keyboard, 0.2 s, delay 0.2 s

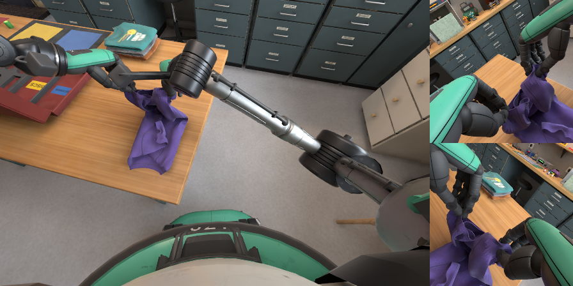R -118 339 324, -23 97 9, -27 -15 95, 0, tips 17 55 118, 21 64 127, 4 50 123, -13 50 122, -28 52 109. L -230 328 334, 26 97 3, -53 16 -83, 0, tips 17 -50 121, 20 -57 126, 4 -49 124, -12 -47 122, -28 -49 109. Base. Head -4 54. Camera 478, 1 88 47, 100 -1 0

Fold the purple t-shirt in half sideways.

R> a2 f7 s17 i1 L> a4 f6 s17 i1
